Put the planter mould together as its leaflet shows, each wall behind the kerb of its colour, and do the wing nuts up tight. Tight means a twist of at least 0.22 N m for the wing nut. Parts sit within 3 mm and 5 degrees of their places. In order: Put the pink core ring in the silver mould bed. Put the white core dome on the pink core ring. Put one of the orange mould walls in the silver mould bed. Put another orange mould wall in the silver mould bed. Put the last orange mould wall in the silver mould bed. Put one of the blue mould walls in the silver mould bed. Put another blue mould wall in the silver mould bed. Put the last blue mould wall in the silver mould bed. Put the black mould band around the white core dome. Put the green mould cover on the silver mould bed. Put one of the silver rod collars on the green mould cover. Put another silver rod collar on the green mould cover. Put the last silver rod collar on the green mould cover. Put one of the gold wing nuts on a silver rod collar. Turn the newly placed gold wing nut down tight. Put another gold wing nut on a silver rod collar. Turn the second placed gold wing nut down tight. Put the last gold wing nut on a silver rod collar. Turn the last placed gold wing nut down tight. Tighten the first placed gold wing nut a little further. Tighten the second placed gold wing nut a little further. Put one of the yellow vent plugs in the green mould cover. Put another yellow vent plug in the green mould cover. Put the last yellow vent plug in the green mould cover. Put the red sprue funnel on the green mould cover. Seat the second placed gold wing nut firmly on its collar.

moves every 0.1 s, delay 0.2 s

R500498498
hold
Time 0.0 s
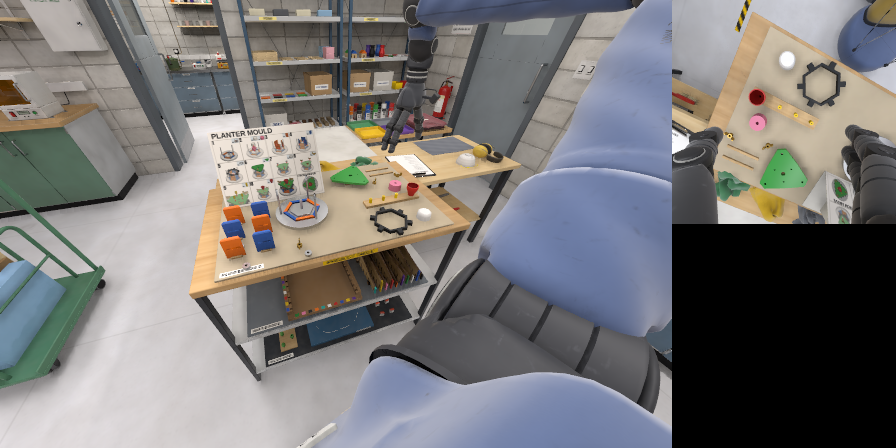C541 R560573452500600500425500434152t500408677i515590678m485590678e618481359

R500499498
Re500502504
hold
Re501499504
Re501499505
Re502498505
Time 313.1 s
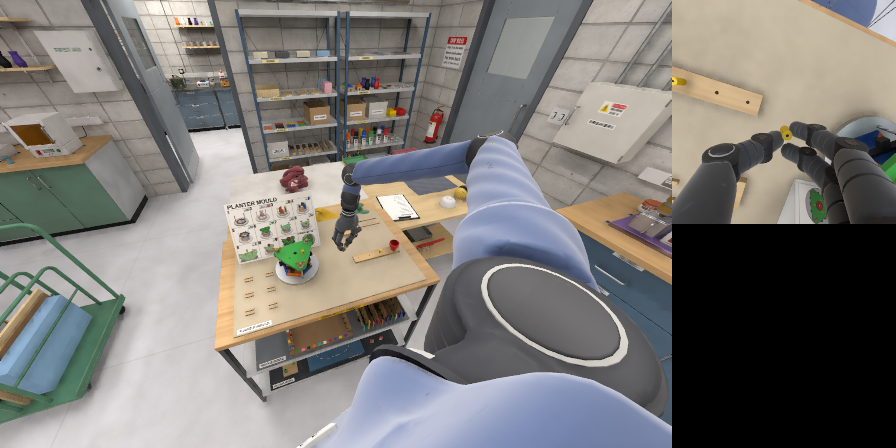C541 R502689434492599494417490445001t500488676i515516678m485507676e597562396

R443479484498498502500
R443480484498498502500
R443479485499497501500i500493497
R445480485499497501500e458496511
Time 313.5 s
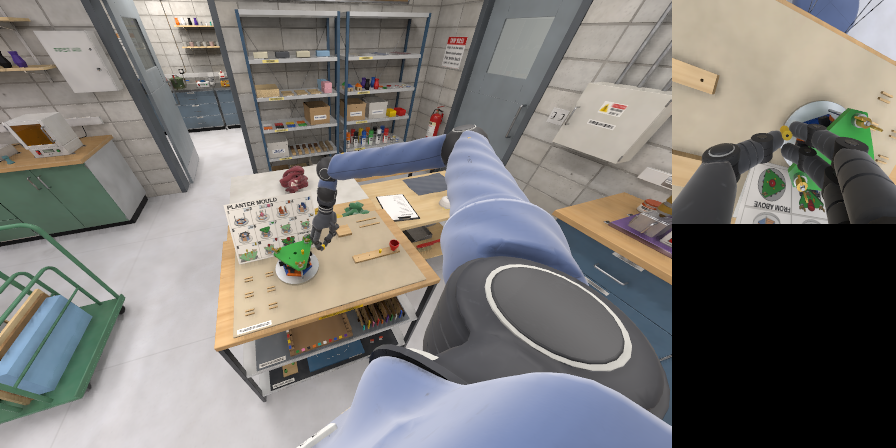C541 R477680427489599491420486442001t500488676i515516678m485507676e581560403

R448482485e460496509
R458490487499499501500e467500506
R468500490e473504504
R480511494e480509503
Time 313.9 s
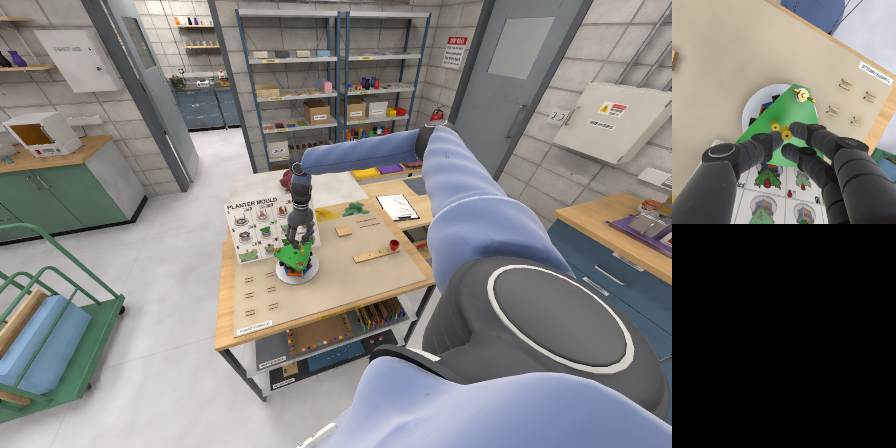C541 R454673421489599489422484440000t500488676i515515678m485507676e564559407

R490519496e488511501
R496517497500500501500
R499512498
R501507498
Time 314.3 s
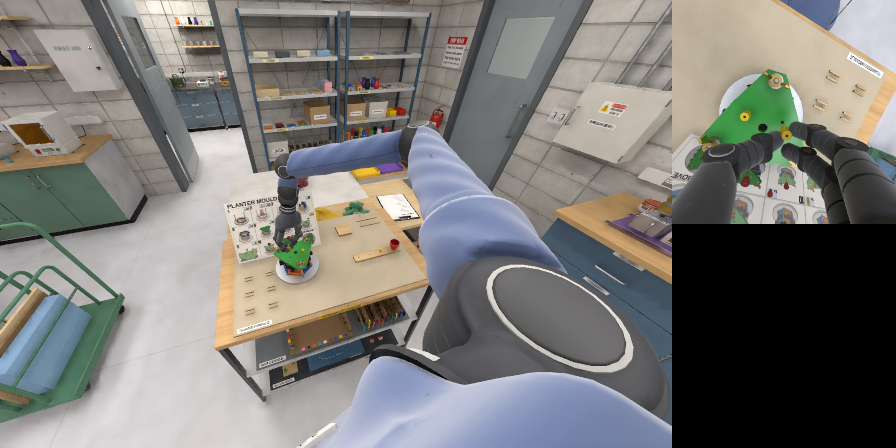C541 R446680419488599488422483440000t500488676i515515678m485507676e557562408

R500500498
hold
hold
hold
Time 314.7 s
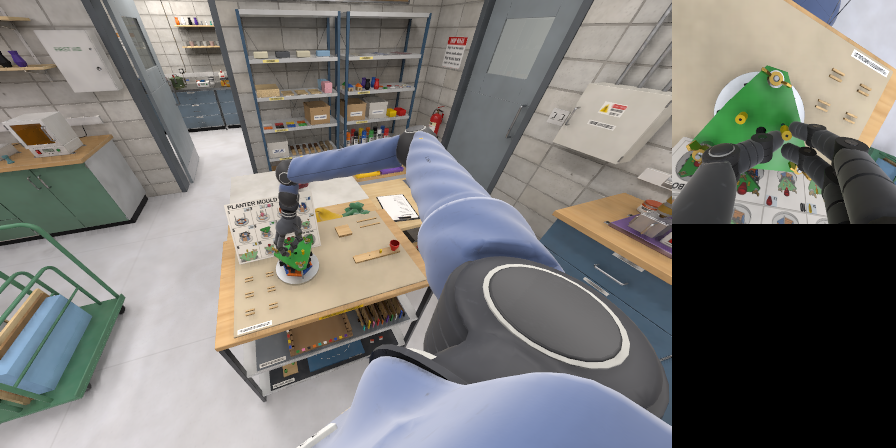C541 R446682419488599488422483440000t500488676i515515678m485507676e557563408

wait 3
R500503498503500500500
R499507497504500500500
R499504497503500500500
hold
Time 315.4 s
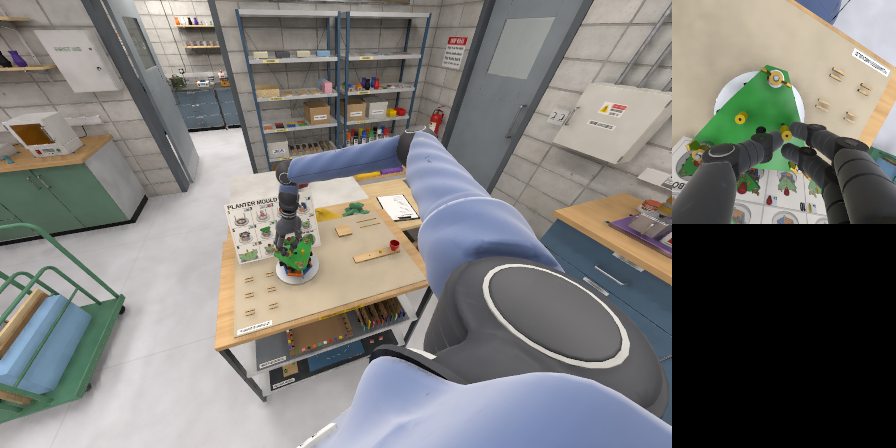C541 R446683419488599491422485439000t500488676i515515678m485507676e557564408

R500498499
hold
hold
hold
hold
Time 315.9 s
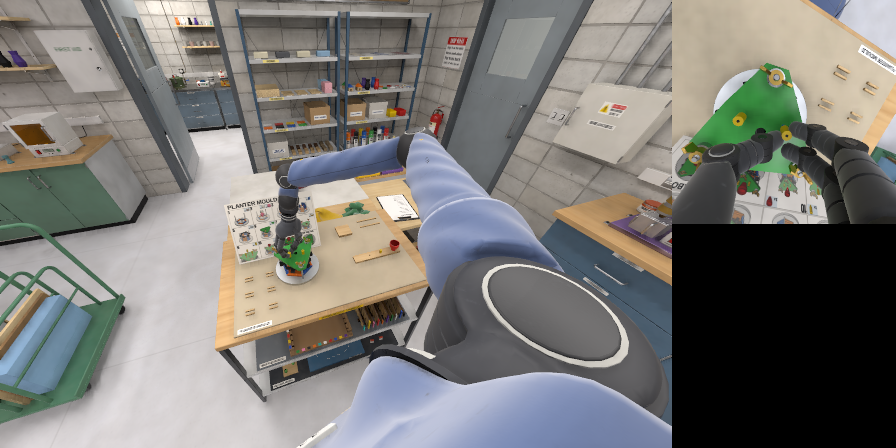C541 R446684419488599492422485439000t500488676i515515678m485507676e558564408

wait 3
R500502498
R500505498501500499500
R500506498
R499506498
R500504498
hold
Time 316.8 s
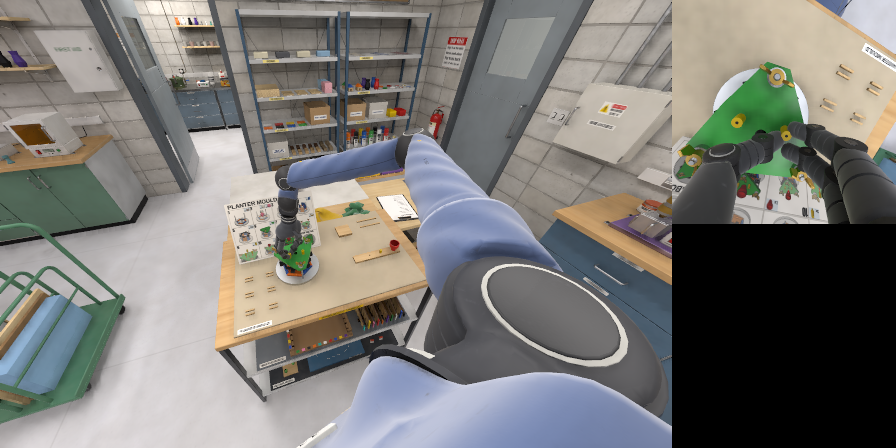C541 R446687419489599493422487439000t500489676i515514677m485507676e556565408

Rt500503499i500498500
hold
hold
Rm500499500
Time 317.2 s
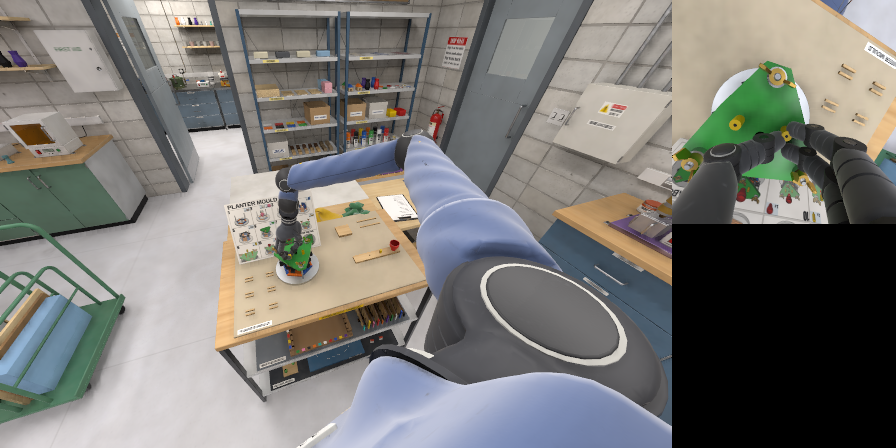C541 R446688419489599493422487439000t500491675i515513677m485507676e556566408

Rt500501500i500499500
Rt500499500i500500499m500501500
Rt500498500i500502500m500503500
Rt500494500i500504500m500506500
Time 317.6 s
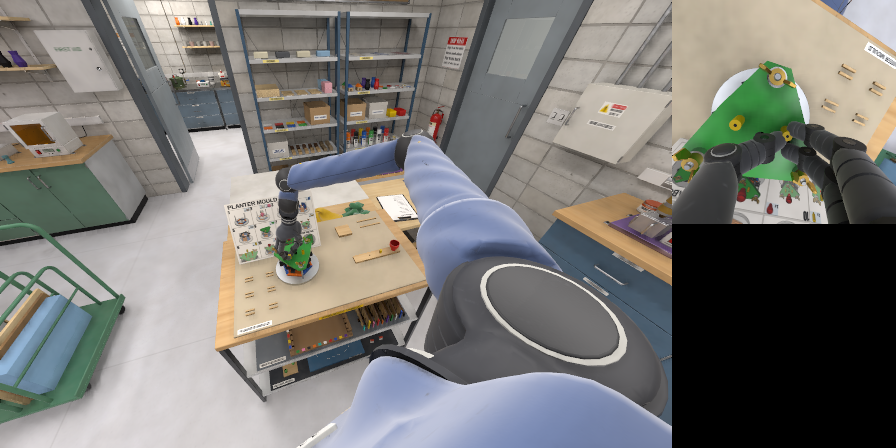C541 R446688419489599493422487439000t500491675i515513678m485507676e556566408

Rt500487501i500511500m500513501
Rt500487501i500508500m500513501
Rt500489501m500510501
Rm500505501
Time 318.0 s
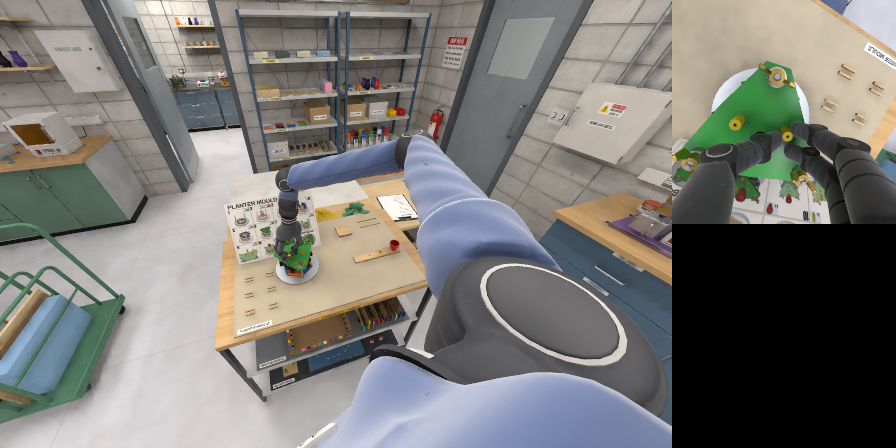C541 R446688419489599493422487439012t500484675i515521677m485516677e556566408

hold
hold
R499498498t500499501
R499496498
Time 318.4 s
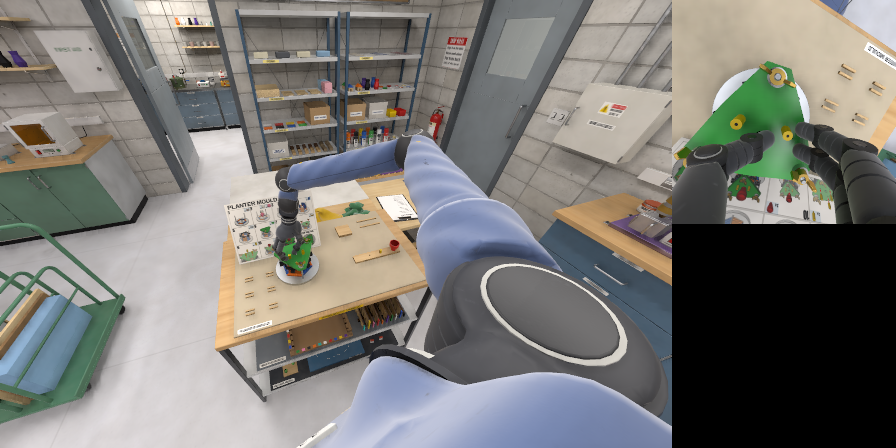C541 R446687419489599493422487439025t500475676i515524678m485523678e556565408

R499488498
R500479498
R504474499
R509475501e510487499
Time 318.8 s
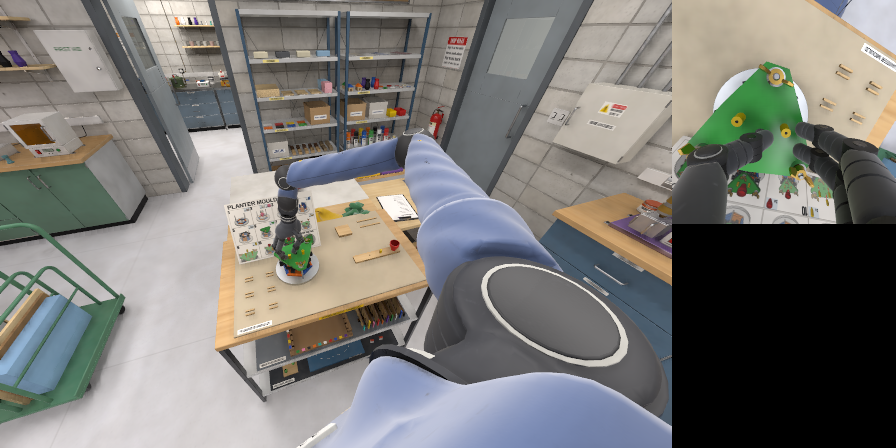C541 R446683419488599493422487439026t500475677i515524678m485523678e557564407

R519483503
R529494506500499499500
R541503510
R549507512500498499500
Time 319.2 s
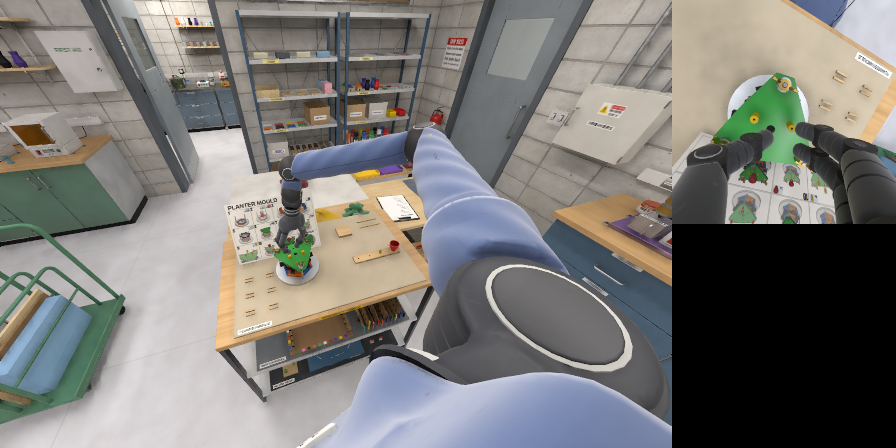C541 R454677421489599493422487438026t500475677i515524678m485523678e565560407

R555508513
R557508513501498499500e541499488
R557508513501498499500
R556508513501498499500
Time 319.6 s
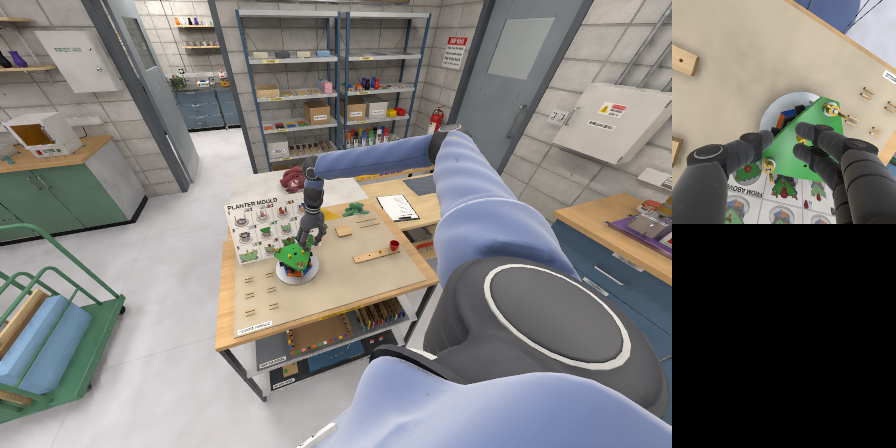C541 R477681427490599493424488436026t500475677i515524678m485523678e583560402

R556508514501498498500
R556508514501497498500
R556509513
R557509513501498499500e530499485
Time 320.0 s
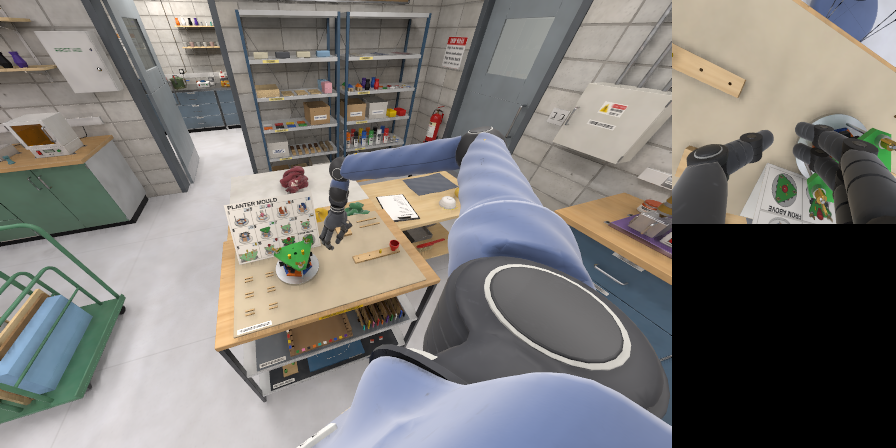C541 R502685434492599494426490433026t500475677i515524678m485523678e600561395

R557508514501498499500
R556507513501498498500
R556508512501498498500
R556508513501498499500
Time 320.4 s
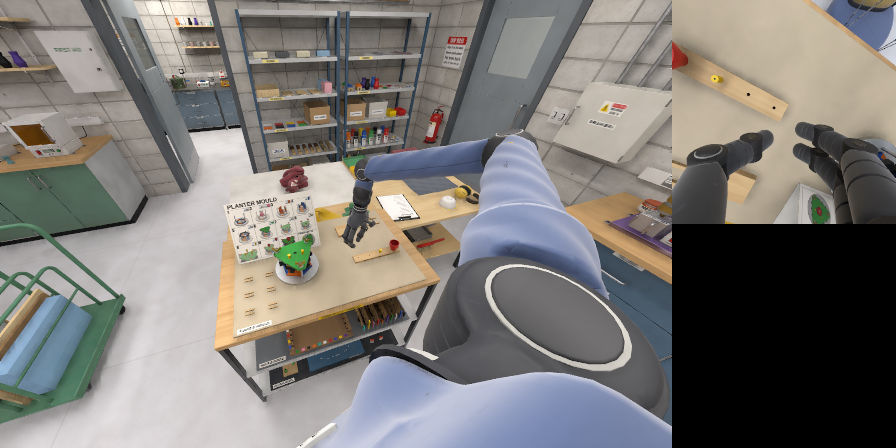C541 R526689441493600495428491431026t500475677i515524678m485523678e614560387

R551510512501498499500
R543511510
R530515506
R518518503
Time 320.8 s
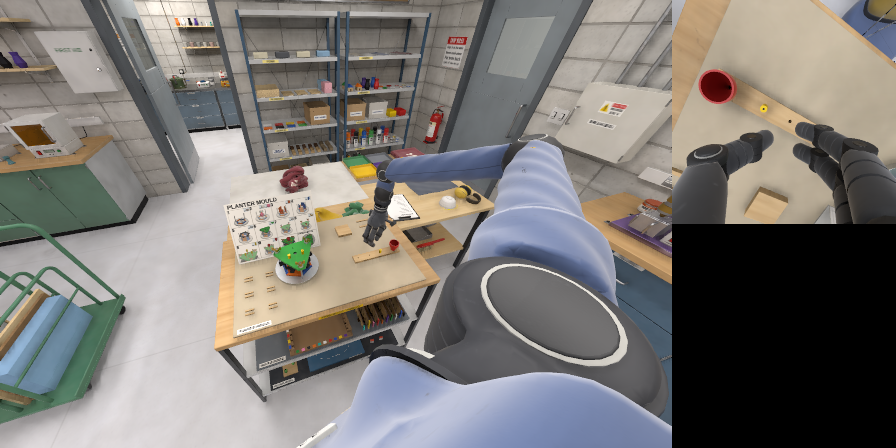C541 R548694447494600495430492429026t500475677i515524678m485523678e622560381

R508517501
R503513499
R500506499
hold
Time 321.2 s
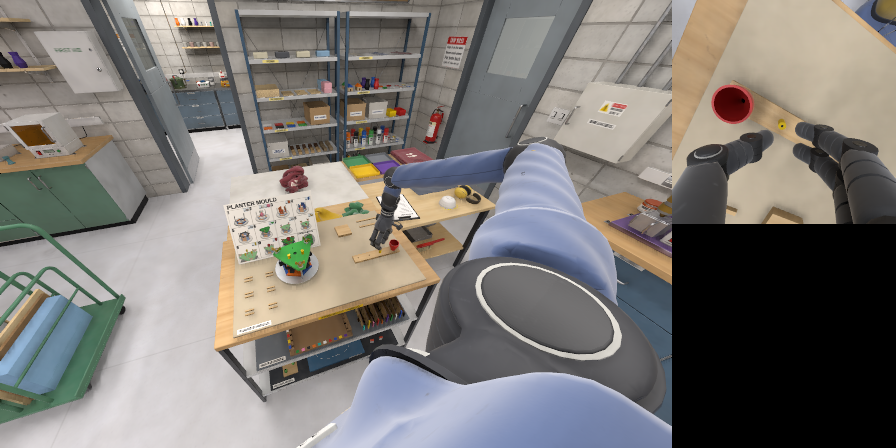C541 R554702448495600495430493429026t500475677i515524678m485523678e622562381

hold
hold
hold
hold
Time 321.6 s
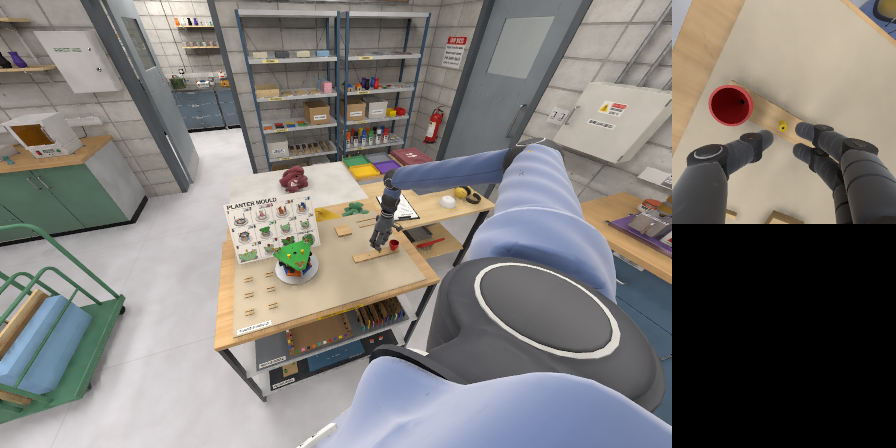C541 R553702448495600495430493429026t500475677i515524678m485523678e622562381

hold
Re496498503
hold
R499498499
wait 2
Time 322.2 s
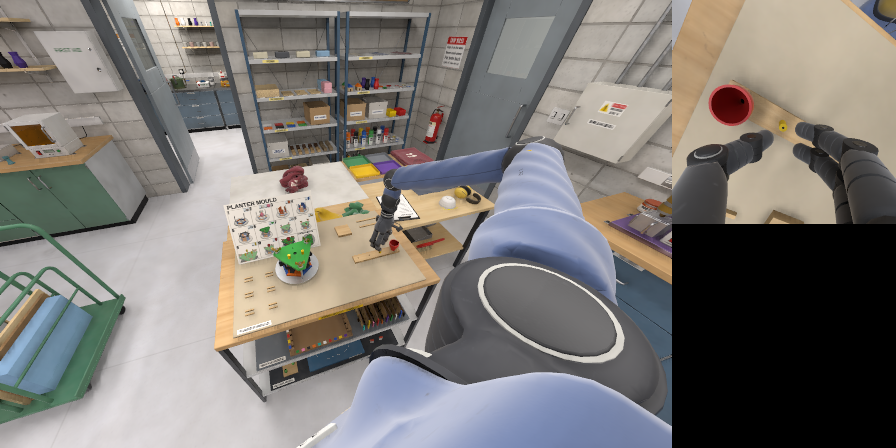C541 R553703448495600495430493429026t500475677i515524678m485523678e622562382

R500505499
R499511499
R499513499
R499512499
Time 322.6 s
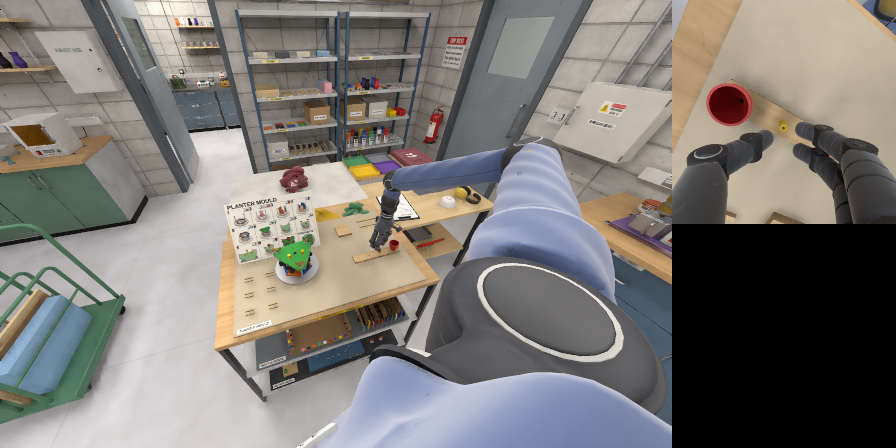C541 R553706448495600495430493429026t500475677i515524678m485523678e620563383

R500510498
R501506498
R500502498
hold
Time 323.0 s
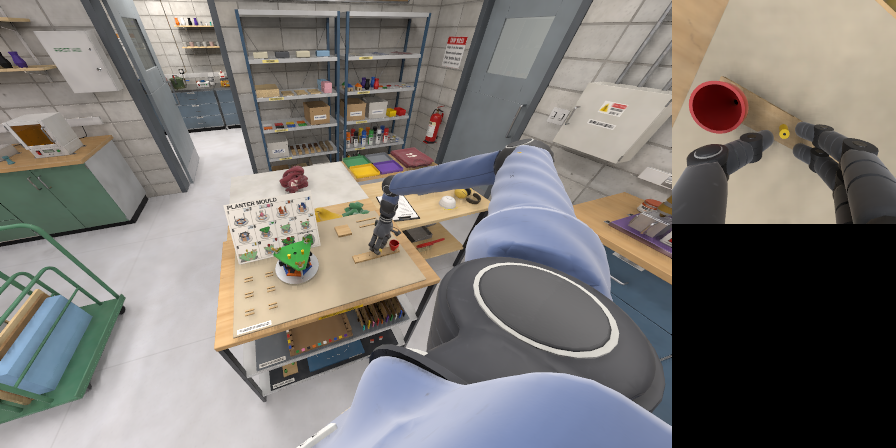C541 R553711448495600495430493429026t500475677i515524678m485523678e619564384

hold
R500499499
Rt500504500i500497500m500497500
Rt500505500i500496500m500496500
Rt500505500m500496500
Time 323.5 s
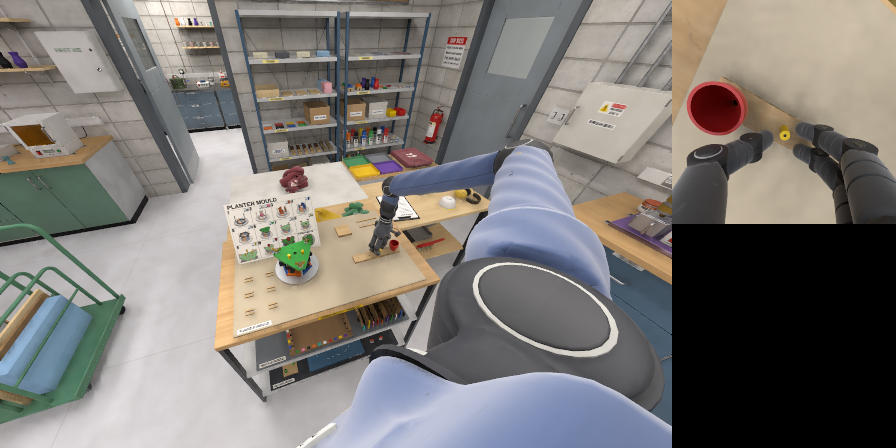C541 R553711448495600496430493429024t500476676i515523678m485522678e618564384

Rt500505500i500496500m500496500
Rt500505500i500496500m500496500
Rt500505500i500496500m500496500
Rt500505500i500496500m500496500
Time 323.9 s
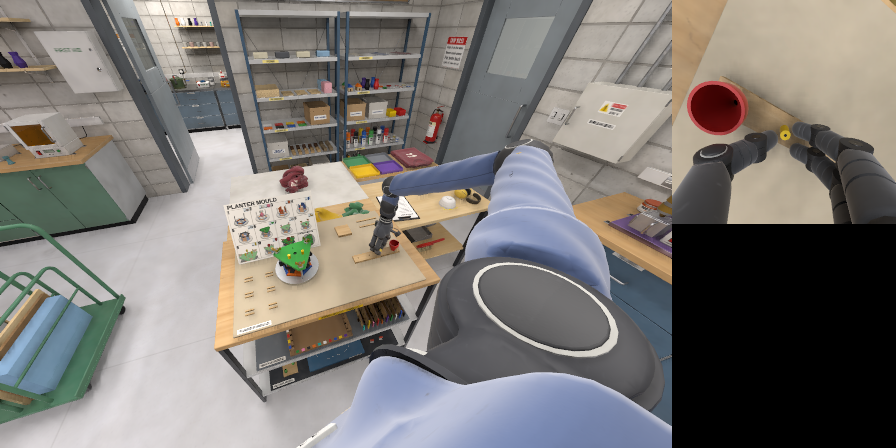C541 R553711448495600496430493429013t500482676i515518678m485517678e618564384

Rt500505500i500496500m500496500
Rt500505500i500496500m500496500
Rt500499500i500501500m500496500
Rm500495500
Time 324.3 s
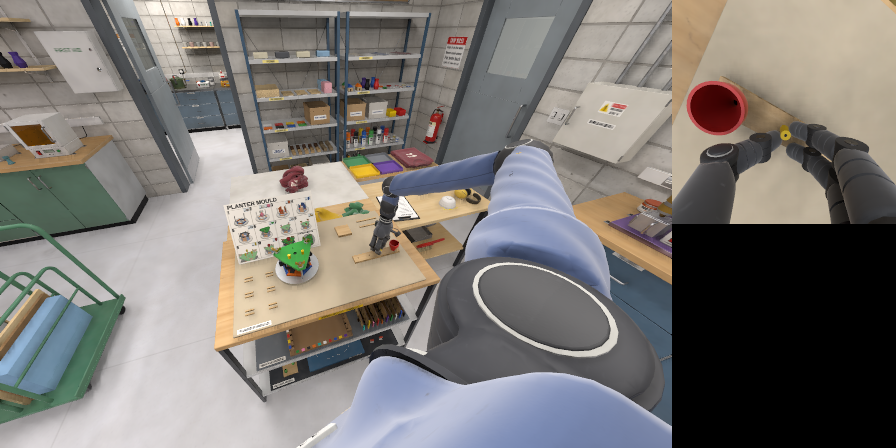C541 R553711448495600496430493429004t500487677i515516678m485512678e618564384

Rm500495500
Rt500503499i500498499m500500499
Rt500506498i500496499m500499499
Rt500507498i500495499m500499499
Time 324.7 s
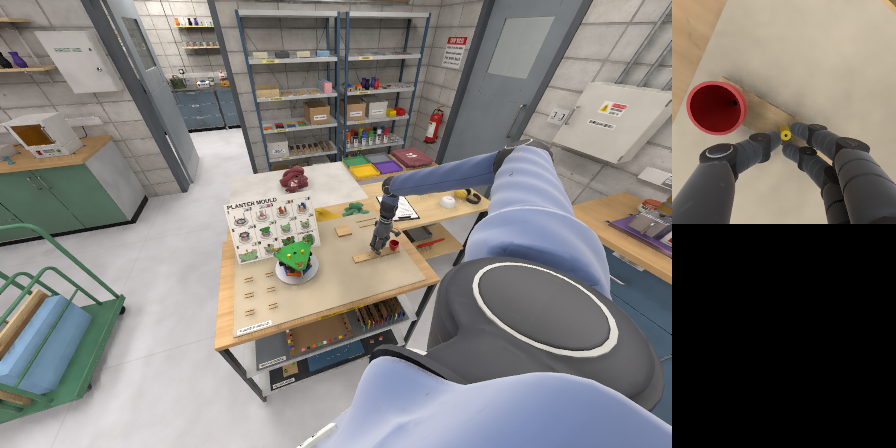C541 R553711448495600495430493429004t500486676i515516678m485508678e618564384

Ri500494498
R500495498
R499488498
R499483498
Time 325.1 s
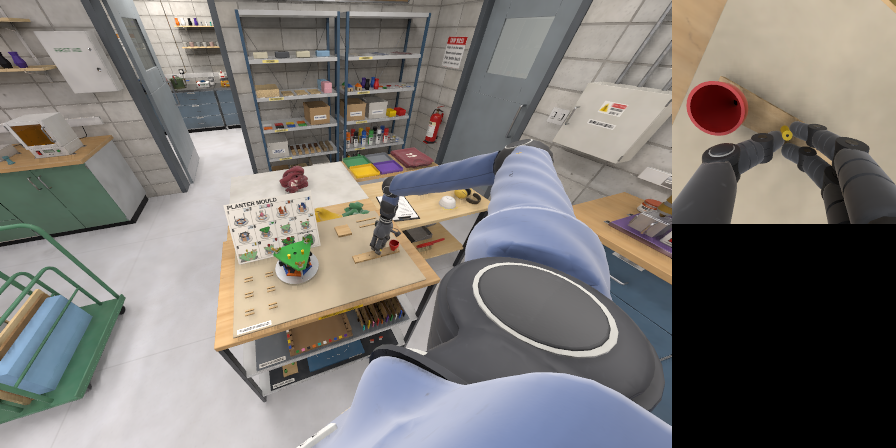C541 R553710448495600495430493429001t500489676i515516678m485507677e619564383

R500483499
R500488499
R500494499
hold
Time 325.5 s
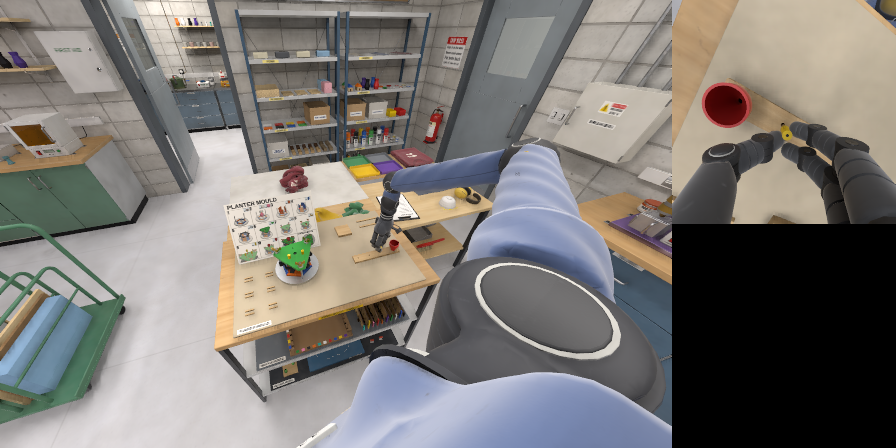C541 R553705448495600496430493429000t500489676i515516678m485507677e621563382

hold
R499498498
hold
hold
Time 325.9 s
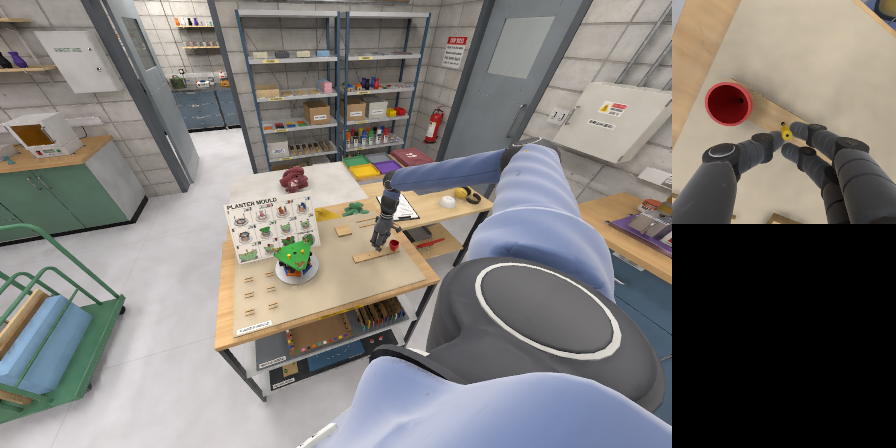C541 R553705448495600495430493429000t500489676i515516678m485507677e621563382

R500498498
R500498498
R500498498
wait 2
R494492498
R486485497500501500500
R473483495500503500500
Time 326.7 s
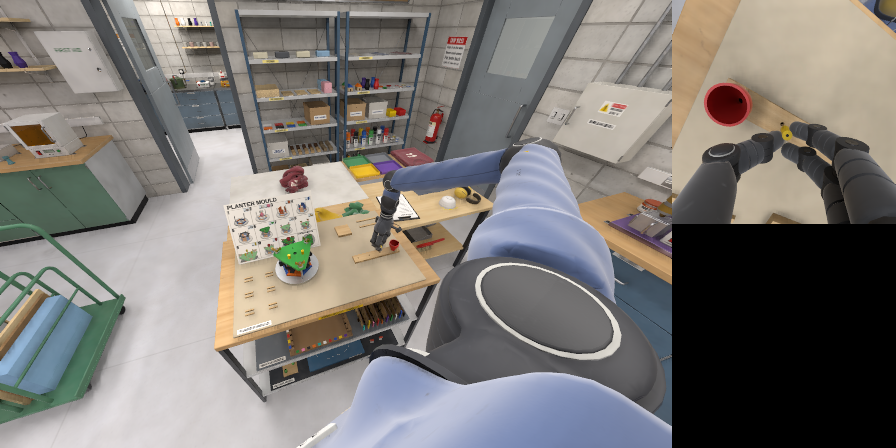C541 R553704448495600495430493429000t500489676i515516678m485507677e621562382

R461484494500505500500
R449482493499506500500e474498518
R444480492499507500500
R441478492499509501500
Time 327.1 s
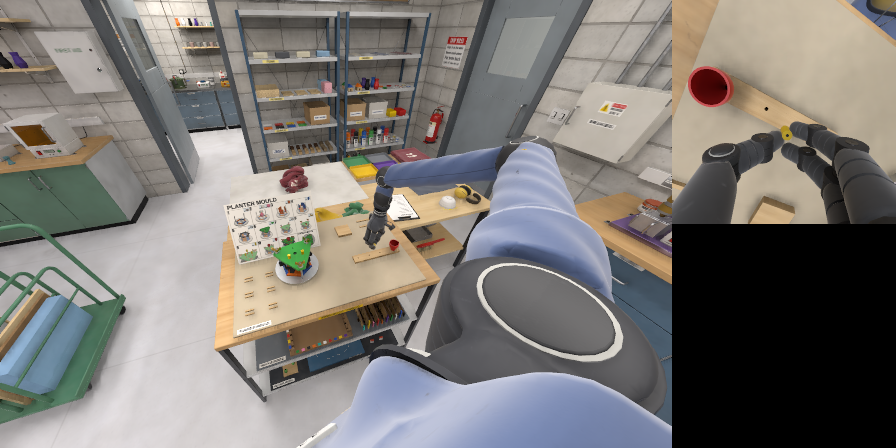C541 R539698446494600496426493433000t500489676i515516678m485507677e615561386

R441479491499510501500
R441479490499510501500
R442479491499510501500e465499518
R442479492498510501500e462498518
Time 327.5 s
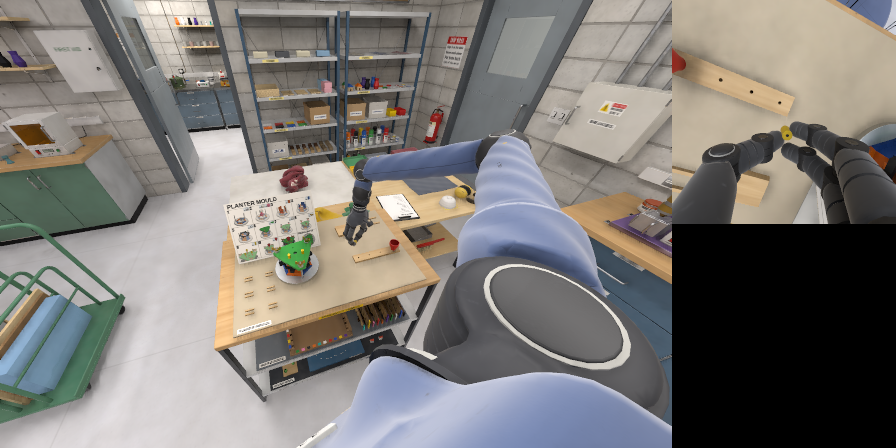C541 R514688443493600495418491444000t500489676i515516678m485507677e603560393

R441479491498510501500e461498517
R441479491499510501500e459498517
R441479492499509501500
R441479491499509501500
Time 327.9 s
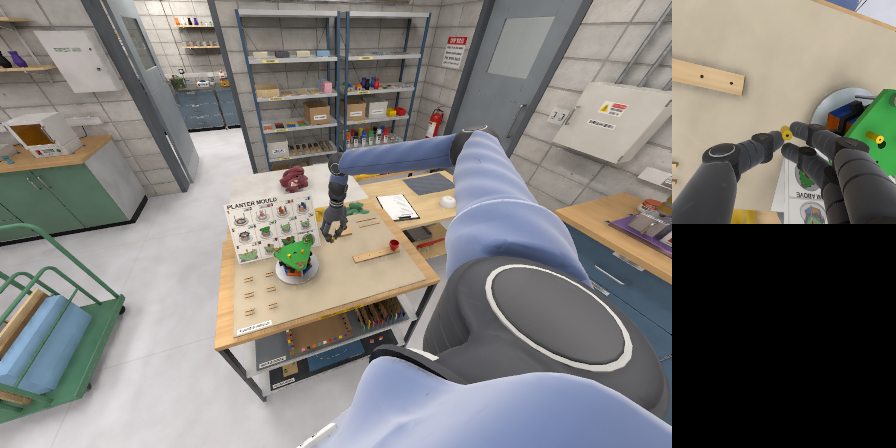C541 R488680440491599494410489457000t500489676i515516678m485507677e586559401

R442479491499508501500
R447481492499506501500e458498511
R453486493499505501500e461498509
R464498494t500503499i500493498e468501506
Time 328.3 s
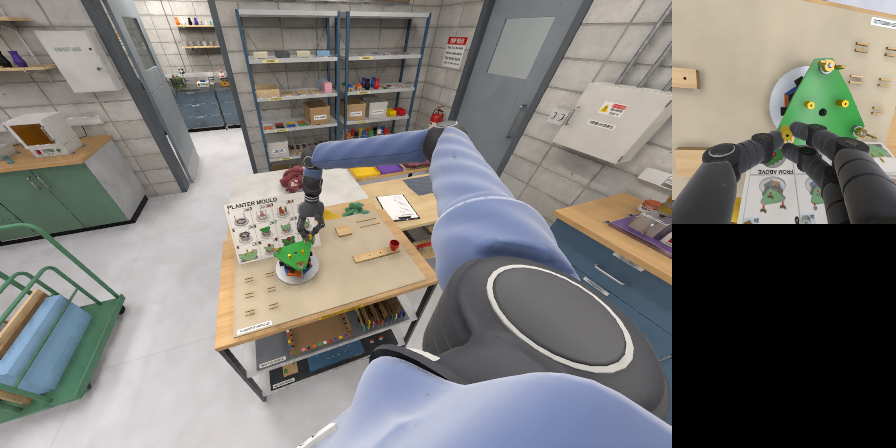C541 R463672436489599494406488469000t500489676i515516678m485507677e568558406

R475509495500502501500e475507505
R487519497
R495524498
R500521498
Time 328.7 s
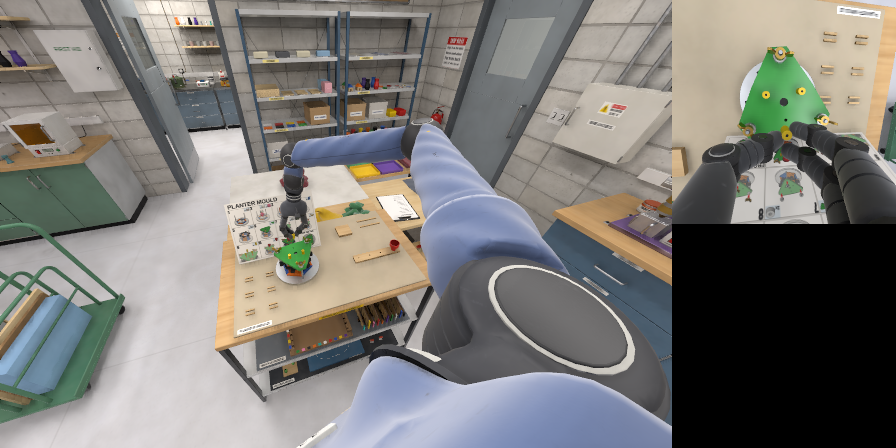C541 R448675435488599493404487474001t500488676i515516678m485507677e558560408

R500513498501500500500
R500506498
hold
hold
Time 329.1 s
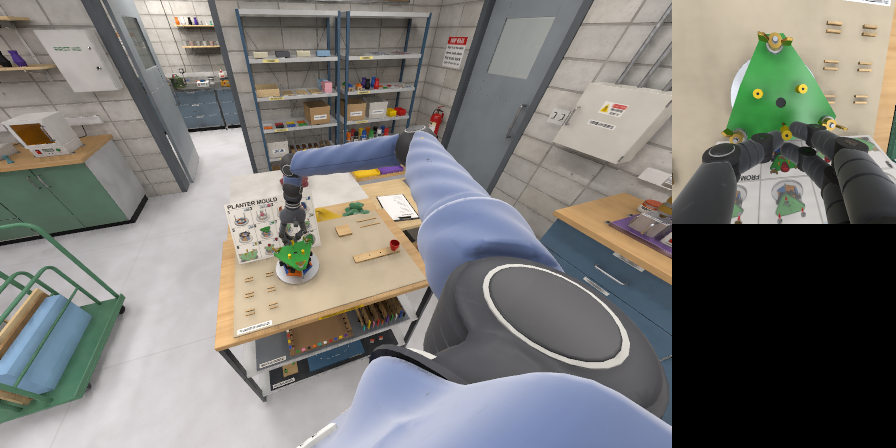C541 R448682435488599494404487474001t500488676i515516678m485507677e556563408

hold
R500498498
hold
hold
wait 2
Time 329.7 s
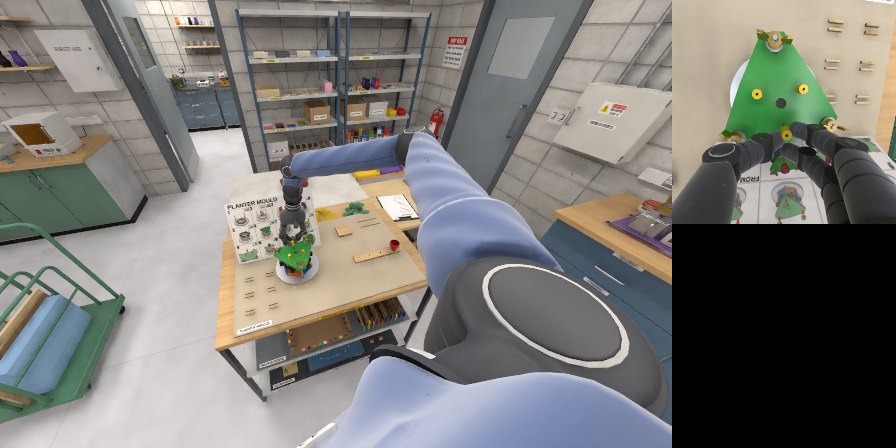C541 R448682435488599494404487474001t500488676i515516678m485507677e557564408

hold
R499502498501500500500
R499506498502500499500
hold
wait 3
